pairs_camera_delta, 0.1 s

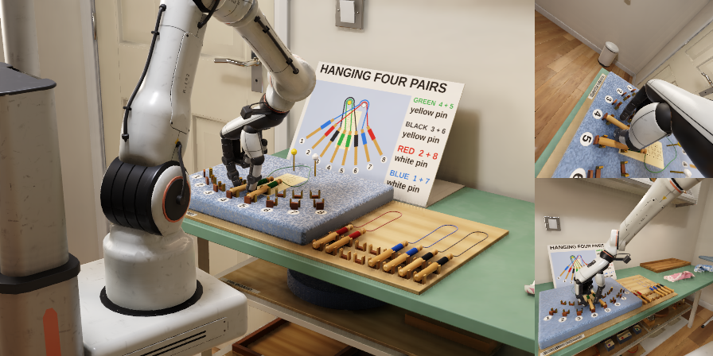R -53 10 1917, 2 94 34, -68 -24 69, 10, tips 21 44 176, 22 89 178, 9 62 105, -14 57 94, -31 55 84. Camera 713, 0 -94 -33

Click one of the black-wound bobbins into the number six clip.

position x=+4 y=-23 z=-12 rotation rx=+0.0 ry=-0.2 rz=-0.1 grip=+1 thumb thumb_x=+0 thumb_y=+0 thumb_z=+0 index index_x=+0 index_y=+0 index_z=+0 middle middle_x=+0 middle_y=+0 middle_z=+0 ring ring_x=-1 ring_y=+0 ring_z=-1 little little_x=+0 little_y=+0 little_z=+0
